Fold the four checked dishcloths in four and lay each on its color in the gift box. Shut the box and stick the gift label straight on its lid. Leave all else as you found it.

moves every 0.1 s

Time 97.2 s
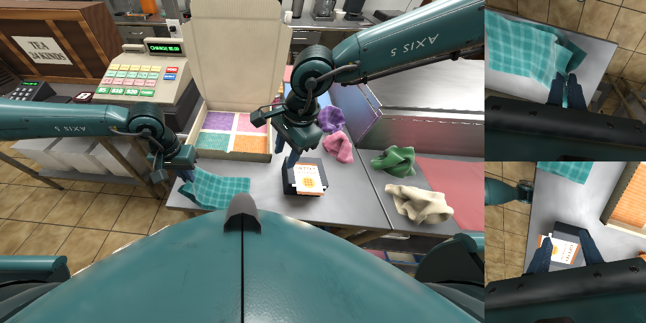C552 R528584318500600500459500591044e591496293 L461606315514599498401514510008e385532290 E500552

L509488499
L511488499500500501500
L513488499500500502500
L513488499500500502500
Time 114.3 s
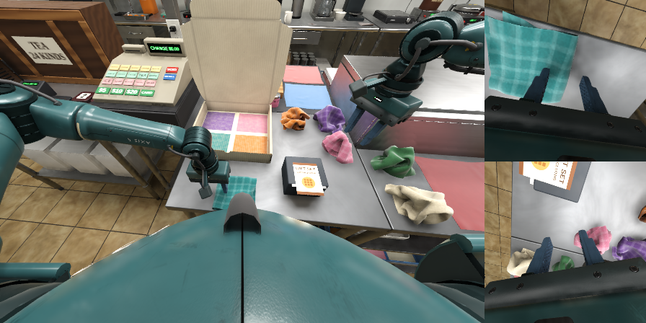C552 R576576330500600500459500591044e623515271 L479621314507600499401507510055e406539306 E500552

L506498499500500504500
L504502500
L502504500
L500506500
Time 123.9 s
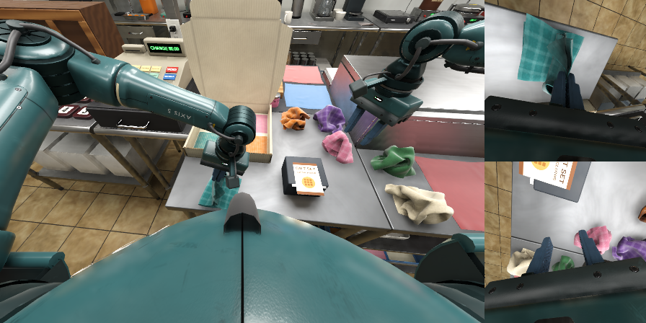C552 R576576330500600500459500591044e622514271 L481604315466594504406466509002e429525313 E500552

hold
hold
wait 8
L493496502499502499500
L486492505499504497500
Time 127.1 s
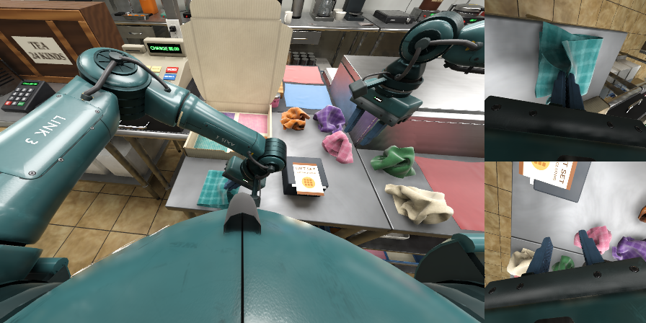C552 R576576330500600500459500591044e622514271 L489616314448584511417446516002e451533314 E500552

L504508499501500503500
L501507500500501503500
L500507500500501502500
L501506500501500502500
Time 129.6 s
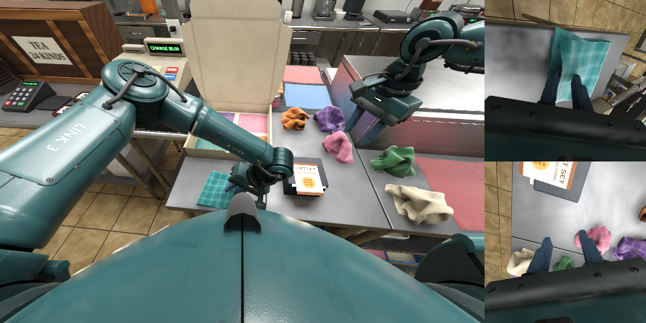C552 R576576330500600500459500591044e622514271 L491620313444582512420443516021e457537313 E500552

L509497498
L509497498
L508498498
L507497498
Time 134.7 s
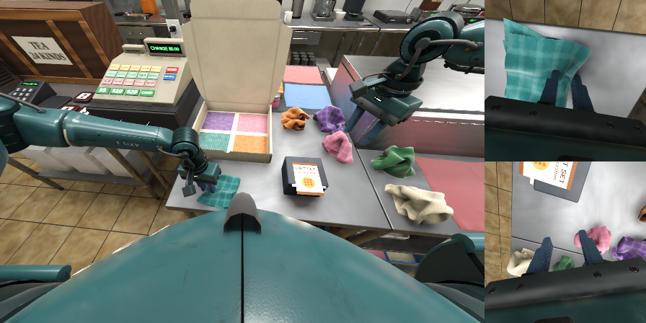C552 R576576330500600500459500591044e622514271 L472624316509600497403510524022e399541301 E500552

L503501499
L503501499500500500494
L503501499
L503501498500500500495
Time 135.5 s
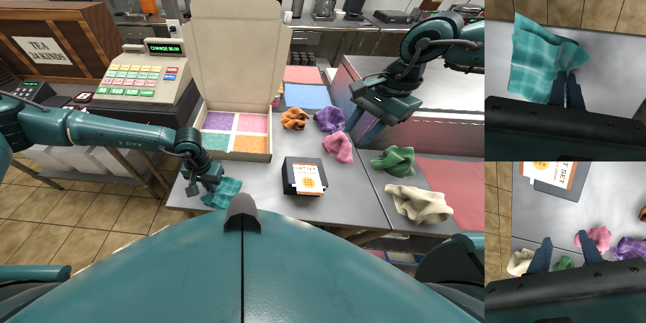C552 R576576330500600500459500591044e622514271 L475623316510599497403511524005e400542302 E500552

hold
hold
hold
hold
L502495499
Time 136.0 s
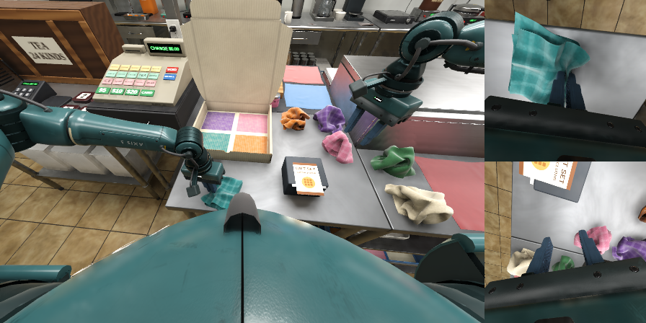C552 R576576330500600500459500591044e622514271 L475623315510599497403511523005e401542303 E500552

L504488499
L505485498
L505484498500500500490
L505483499
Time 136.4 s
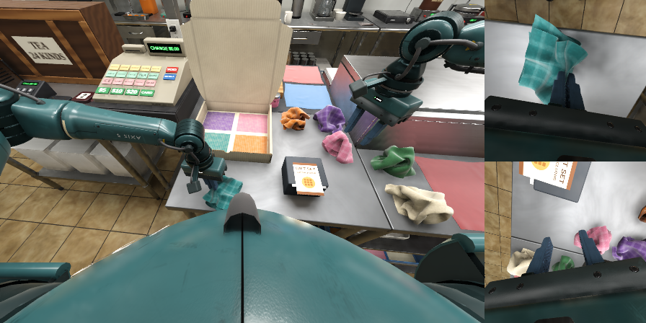C552 R576576330500600500459500591044e622514271 L477617315510599497403511523003e401539303 E500552

L504482499
L505482499500499501500
L506481500500499502500
L506481500500499502500
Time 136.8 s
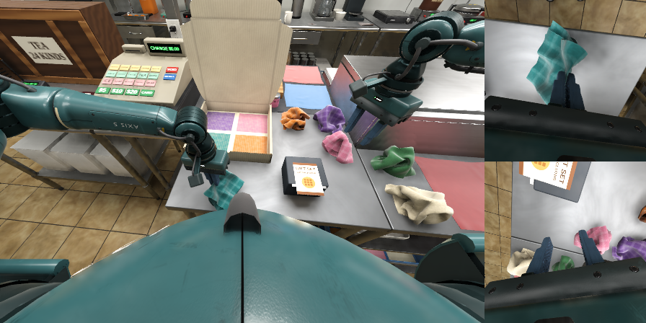C552 R576576330500600500459500591044e622514271 L480608314508600497403509522003e403535304 E500552

L506481500
L507482500501499501500e507486503
L507482501501499502500
L507482501500499502500
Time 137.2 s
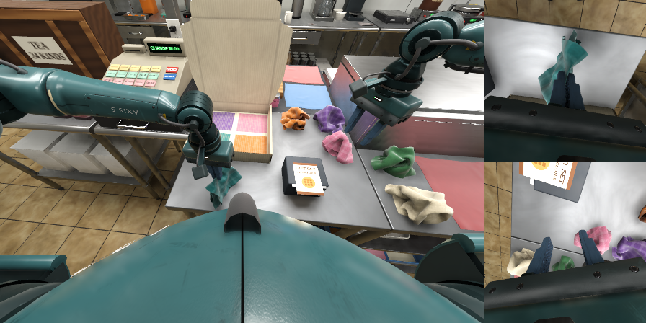C552 R576576330500600500459500591044e622514271 L483600315506600498402506521003e406529305 E500552

L506481502500498502500
L500478507500498502500
L494474513500498502500
L490472517501498502500
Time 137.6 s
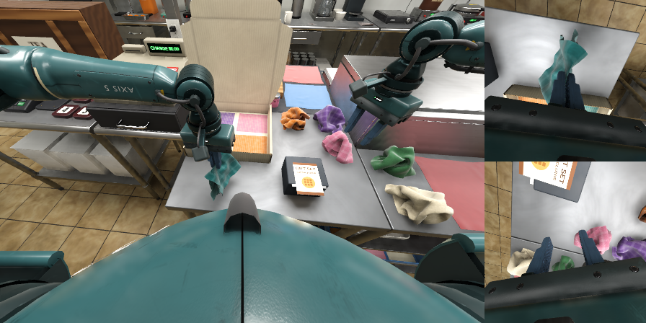C552 R576576330500600500459500591044e622514271 L482590319503600499402504518003e407524305 E500552

L489472517501498502500
L490471517500498502500
L490472517500498503500
L489483521500498502500
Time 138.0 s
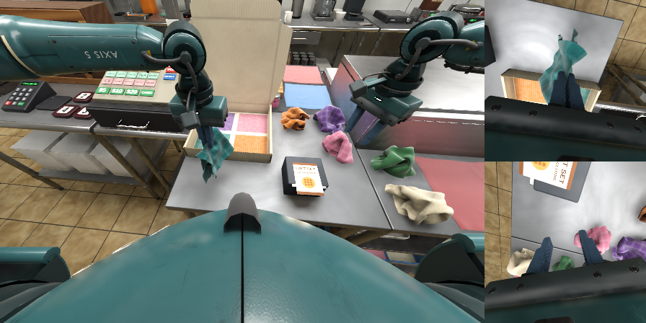C552 R576576330500600500459500591044e622514271 L477578326500600499401500515003e406519303 E500552

L488495525
L486501527500499500500e498501499
L486502527501498500500e499499499
L487501526e500501500
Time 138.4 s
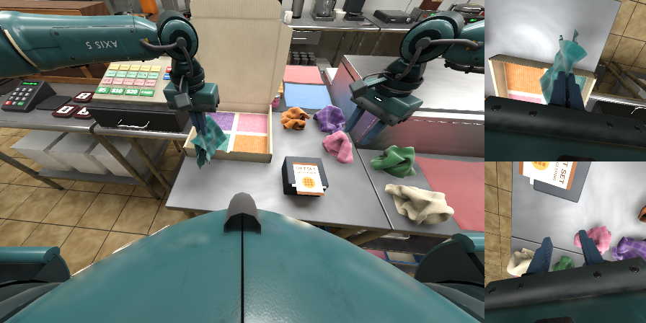C552 R576576330500600500459500591044e622514271 L472578336500600499401500513003e405519303 E500552

L487500525
L486500525500499500500
L486500526500498500500
L487500526
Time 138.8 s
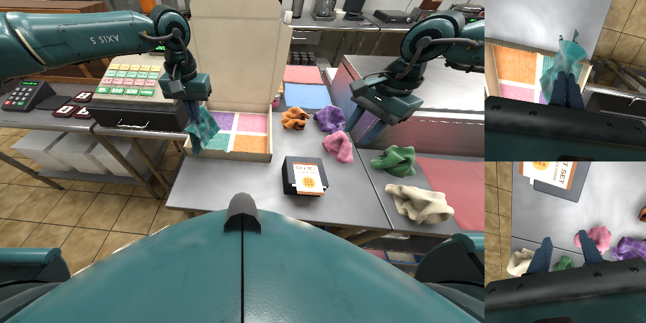C552 R576576330500600500459500591044e622514271 L466577349501600499401501511003e405520303 E500552

L487500526501499501500
L487500526
L487501525500499500500
L490505521500499500500
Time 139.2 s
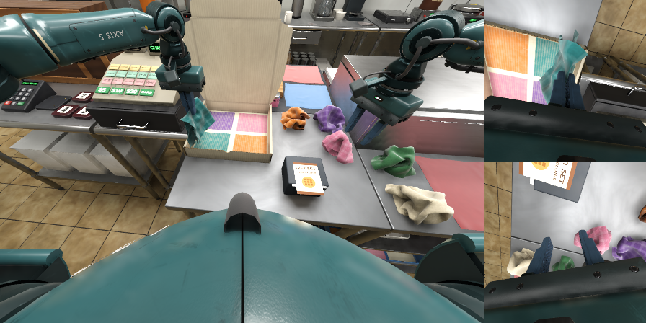C552 R576576330500600500459500591044e622514271 L460578360500600499401500510003e408522305 E500552

L494510516
L495513514
L495512513
L494513513
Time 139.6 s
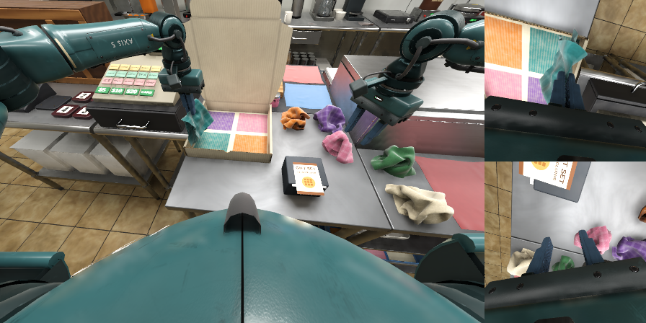C552 R576576330500600500459500591044e622514271 L458583366500600499400500510003e411525307 E500552

L494513514
L494513515
L494512513
L496507508
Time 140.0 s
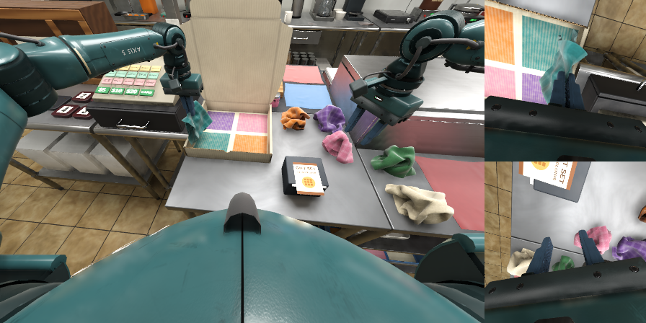C552 R576576330500600500459500591044e622514271 L455588372500600499400500510003e414528309 E500552

hold
hold
hold
hold
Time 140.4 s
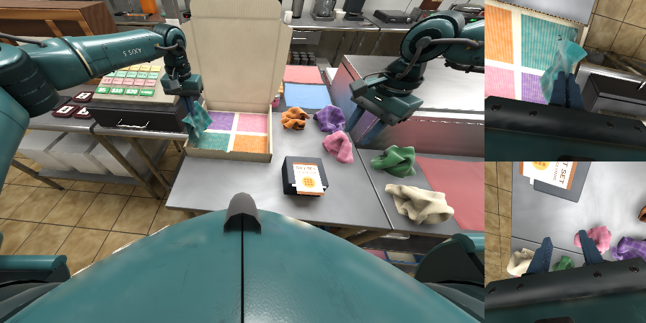C552 R576576330500600500459500591044e622514271 L455588372500600499400500510003e414529309 E500552

hold
L500500500
hold
hold
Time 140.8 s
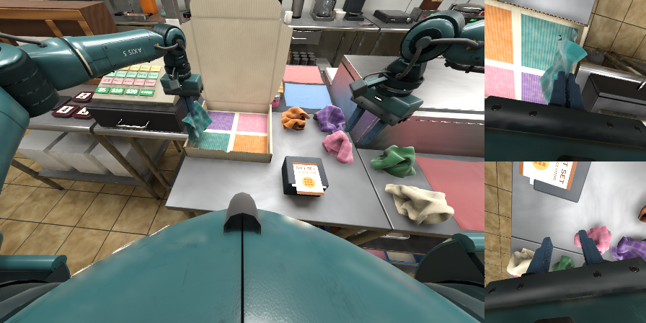C552 R576576330500600500459500591044e622514271 L455588372500600499400500510003e414529309 E500552

hold
hold
hold
L514501498500500498500
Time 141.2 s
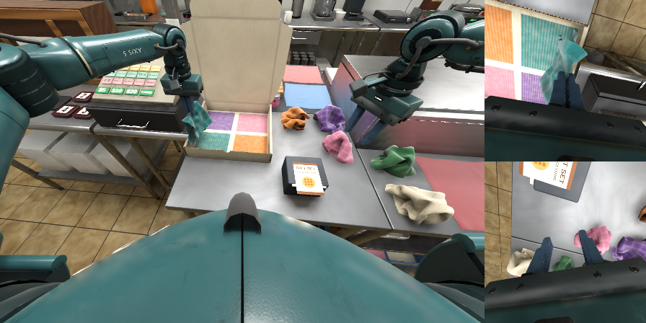C552 R576576330500600500459500591044e622514271 L456588372500600499400500510003e414529309 E500552

L527502496500500496500
L532503496500500496500
L532503497499500495500
L533504497499500495500
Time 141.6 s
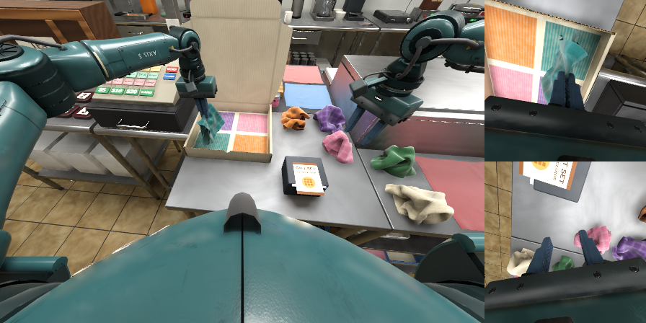C552 R576576330500600500459500591044e622514271 L470590370507600498401507510003e419530311 E500552

L533504497500499495500
L533503497500500495500e515500504
L533502497500500495500
L534503497500500495500
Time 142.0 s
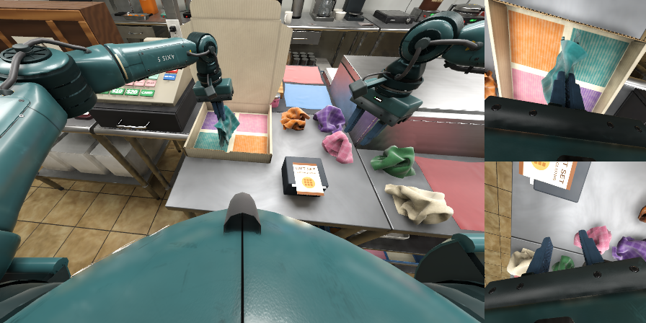C552 R576576330500600500459500591044e622514271 L484592369514599498401514510003e426532313 E500552

L531505497499500495500
L518507499499500495500
L504511500500500495500
L496514501500500495500
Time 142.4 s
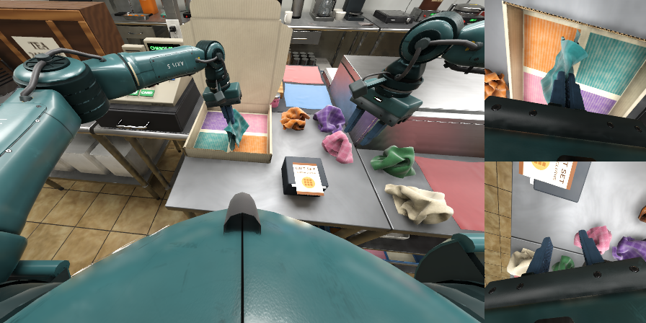C552 R576576330500600500459500591044e622514271 L491595368521598498403521510003e429535314 E500552

L495515501500500495500
L492512501500500496500
L489510501499500497500
L487508501
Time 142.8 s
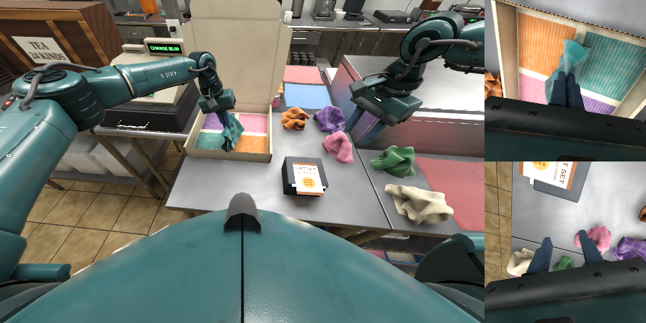C552 R576576330500600500459500591044e622514271 L487601369526596497404526509003e425539313 E500552

L488508501500500498500
L487508501500500498500
L487508501500500498500
L486509502500500498500
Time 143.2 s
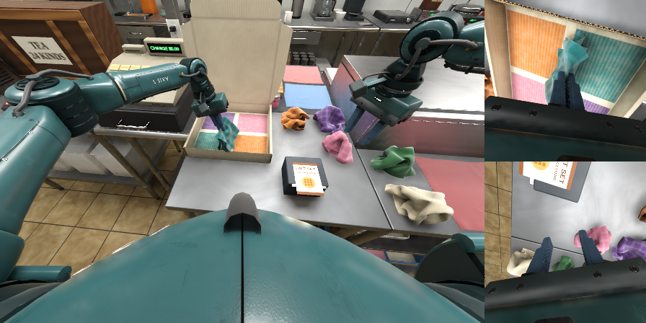C552 R576576330500600500459500591044e622514271 L481604370529596497405529510003e421541312 E500552

L487511501
L487512501
L487511501500500499500
L486511501
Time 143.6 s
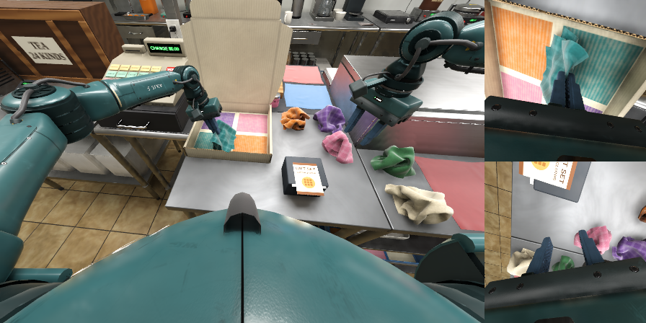C552 R576576330500600500459500591044e622514271 L475609370530595497405530510003e417544310 E500552

L486511501
L489510501
L491509501
L491509501
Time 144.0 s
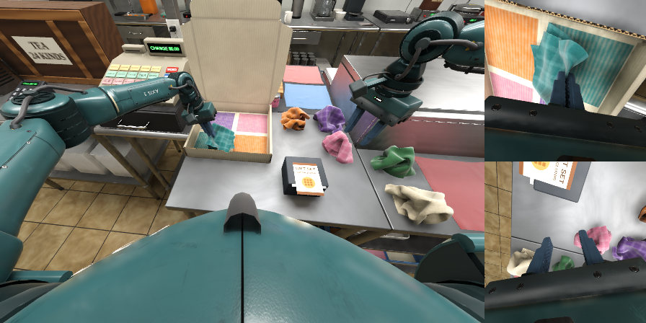C552 R576576330500600500459500591044e622514271 L471613371530595496405531510003e415546309 E500552

L491509501500499501500
L491509501
L492509501500500501500
L494508501500500501500
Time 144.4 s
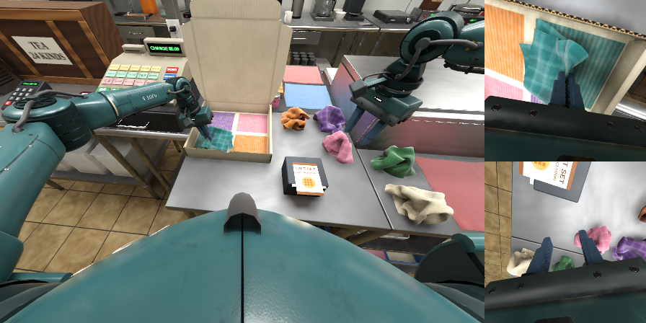C552 R576576330500600500459500591044e622514271 L467617371529596497405529509003e414548309 E500552

L495506501500500502500
L495506501500500502500
L495506500500500502500
hold
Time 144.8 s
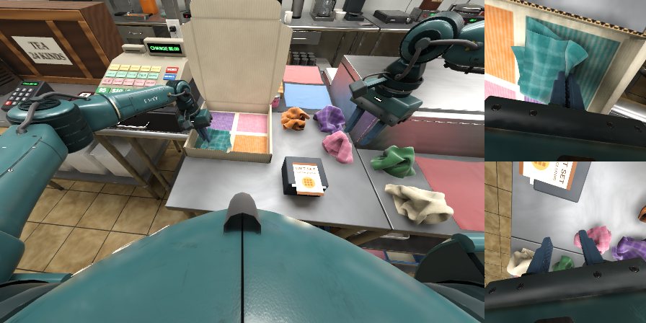C552 R576576330500600500459500591044e622514271 L465620371526596497404526509003e415549309 E500552

hold
L499500500
hold
hold
hold
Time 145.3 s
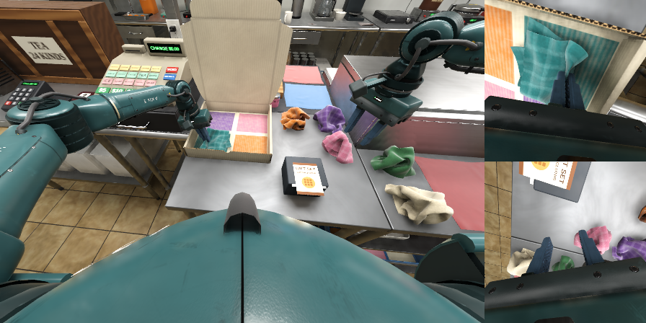C552 R576576330500600500459500591044e622514271 L465620371526596497404526509003e415549309 E500552

L496501500501500503514
L492502501501500506527
L491500501500500508500
L492498501500500509500
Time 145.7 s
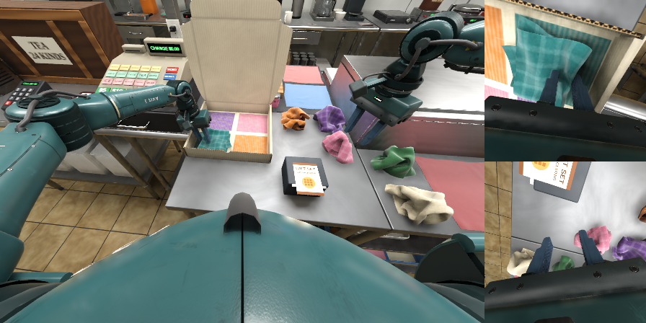C552 R576576330500600500459500591044e622514271 L462620371519598497402519509027e415548309 E500552

hold
hold
hold
L500495500501500501500
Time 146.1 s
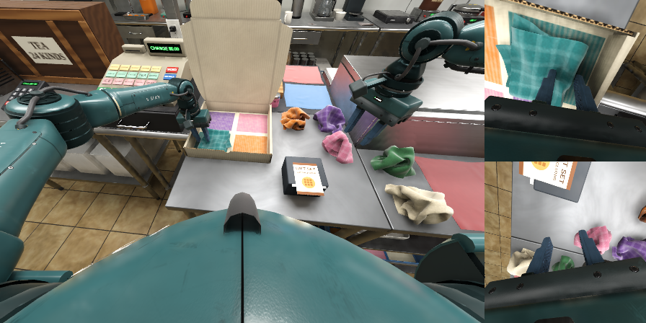C552 R576576330500600500459500591044e622514271 L461620372514599498401514509030e416547310 E500552

L499490499501500502500
L498487500500500503500
L499487501
L500487501500500502500
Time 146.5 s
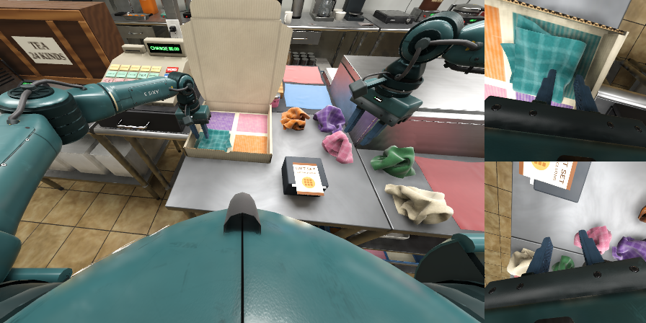C552 R576576330500600500459500591044e622514271 L460615372511599498401511509030e416544310 E500552

L499487500500500502506
L498485500500500502500
L497483499500500502500
L496481499500500502500
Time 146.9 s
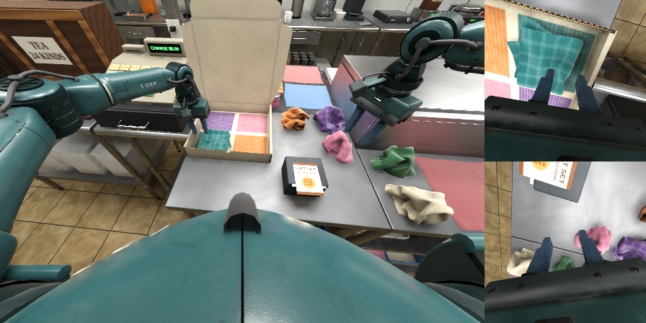C552 R576576330500600500459500591044e622514271 L460608372508600499401508509036e415540310 E500552

L494480500500500502500
L495481500
L497482499500500501500
L498489499
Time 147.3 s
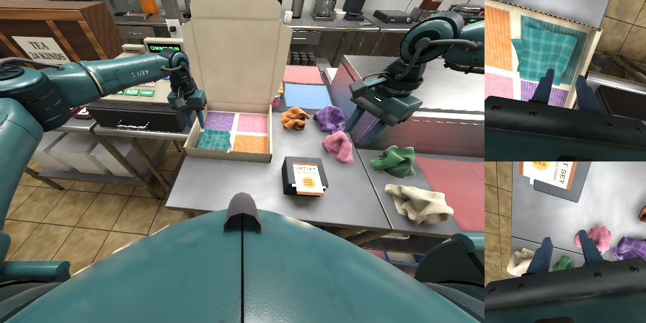C552 R576576330500600500459500591044e622514271 L458600371506600499401506509036e413536309 E500552

hold
L500500500
hold
R500500501500500500476 L500500499500499500494
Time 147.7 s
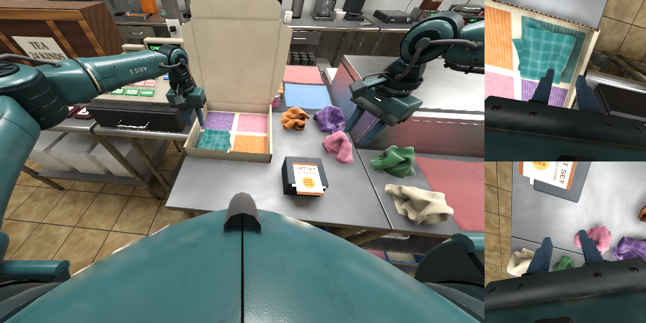C552 R576576330500600500459500591044e622514271 L457599371505600499401506509036e413535309 E500552

R499501505501501500500 L499498497498493498500e497495498
R497503509502502500500 L498496495497487496500
R497504510502502500500 L497495495496484495500
R497504509502502501500 L498494494495484494500
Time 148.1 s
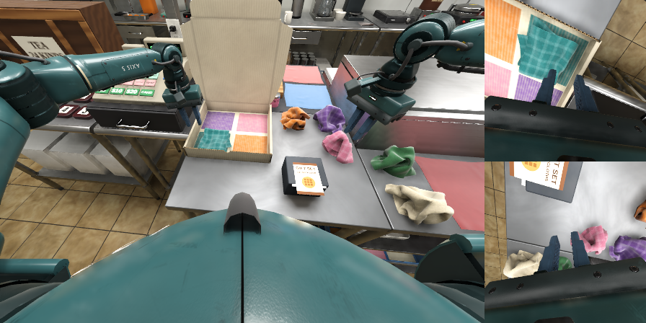C552 R575577334500600502461498592020e621514273 L457597369512599496401512490030e411534308 E500552

R497504510502502501500 L498494493495484494500
R497504510502502501500 L497494493496484495500
R497504510503502501500 L497494494496484495500
R497503510503503500500 L497494495495484495500
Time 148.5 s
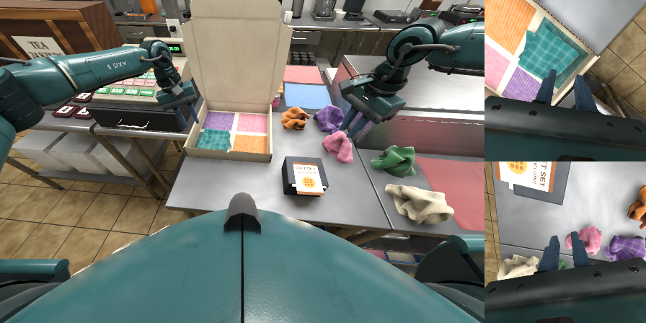C552 R574579338499600506464494593020e620514275 L455594367521597493408518465030e406534306 E500552

R498503510502503500500 L497494495495484495500
R498503510502502501500 L498494494496484494500
R498504510502502501500 L498493494496484494500
R497503511502502501500 L498493494495484495500
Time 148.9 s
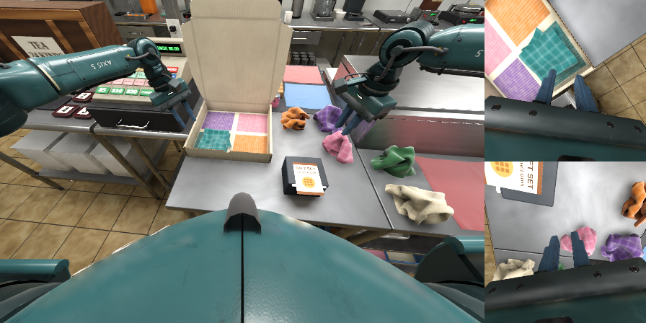C552 R573580342498600509468491594020e619515277 L454591364531595493421522443030e401534303 E500552

R497503511502502500500 L498494495495484495500
R497503511503502500500 L498494495496484494500
R497504510503502501500 L498494495496484494500
R497503510502502501500 L498493495495484495500
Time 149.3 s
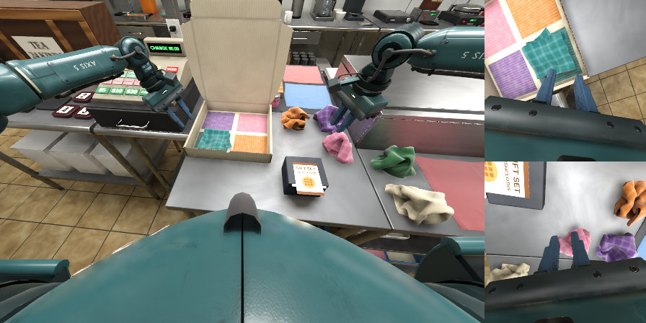C552 R572582347498599512471487595020e617515280 L453589362540591495439523424030e395534299 E500552

R498503510502502501500 L497493495495484495500
R497503510502502501500 L497494495496484495500
R497503510502502500500 L497494495496484495500
R498503510502502500500 L497494495496484494500
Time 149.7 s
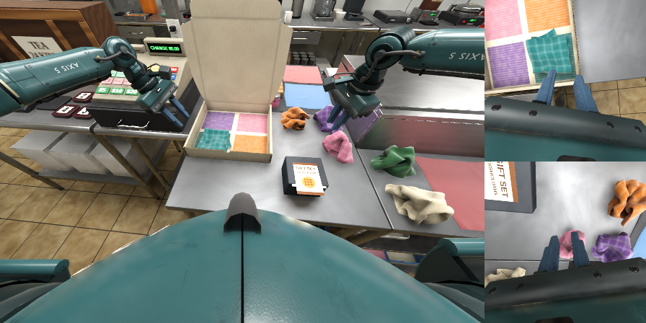C552 R571583351497599515473485595020e615515283 L452586360546589500459521411030e390534294 E500552

R498504510502502501500 L496494495495484494500
R498504509502502501500e496498504 L497493495495484495500e488496488
R497504509503502500500 L497493496496484495500e489496488
R497503510503502500500 L497493495496484495500e488498486
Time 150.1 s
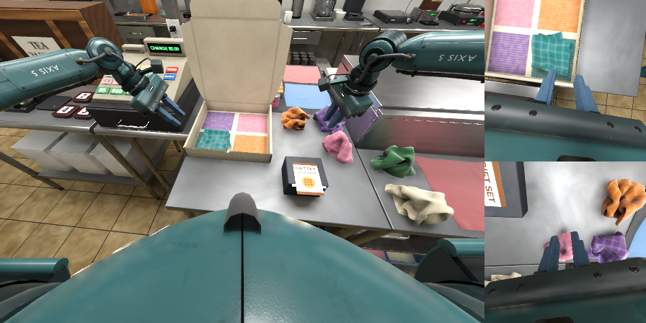C552 R570585355497598518476482595020e613515285 L450583358553585506483517403030e384534289 E500552

R497503510502503501500 L496494495495484494500e489500487
R497503510502503501500 L497494496495484494500e489500486
R497504510502502501500 L497494496496484495500e491498488
R498504511502502501500 L497494496496484495500
